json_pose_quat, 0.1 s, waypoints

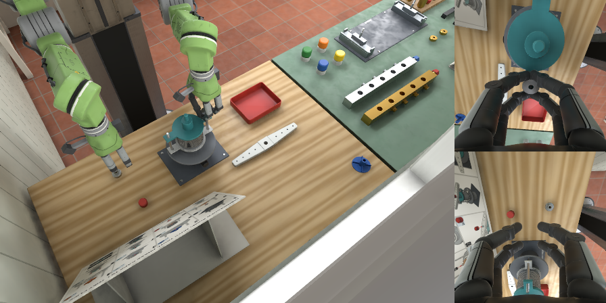R 501 -219 170, 0 1 -100, -100 1 0, 24, tips 18 -21 147, 18 20 146, -18 21 147, -18 -21 146. L 514 60 181, 0 0 -100, -100 -8 0, 0, tips 20 5 146, 18 -7 145, -18 -4 145, -18 6 144. Base. Camera 1017 -221 901, -42 30 -85, 58 81 0
{"right": {"position": [0.501, -0.219, 0.170], "rotation": [0.003, -0.704, 0.711, 0.001], "gripper": 0.024, "thumb": [0.018, -0.021, 0.147], "index": [0.018, 0.020, 0.146], "middle": [-0.018, 0.021, 0.147], "ring": [-0.018, -0.021, 0.146]}, "left": {"position": [0.514, 0.060, 0.181], "rotation": [0.002, -0.735, 0.678, -0.001], "gripper": 0.000, "thumb": [0.020, 0.005, 0.146], "index": [0.018, -0.007, 0.145], "middle": [-0.018, -0.004, 0.145], "ring": [-0.018, 0.006, 0.144]}, "base": [0.000, 0.000, 0.000]}

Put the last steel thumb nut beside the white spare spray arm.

{"right": {"position": [0.498, -0.205, 0.180], "rotation": [0.001, -0.705, 0.709, 0.002], "gripper": 0.029, "thumb": [0.018, -0.023, 0.147], "index": [0.018, 0.023, 0.147], "middle": [-0.018, 0.022, 0.147], "ring": [-0.018, -0.023, 0.147]}, "left": {"position": [0.514, 0.060, 0.196], "rotation": [0.001, -0.734, 0.679, 0.000], "thumb": [0.019, -0.002, 0.142], "index": [0.018, 0.004, 0.140], "middle": [-0.018, 0.005, 0.140], "ring": [-0.018, -0.003, 0.140]}, "base": [0.000, -0.001, 0.000]}
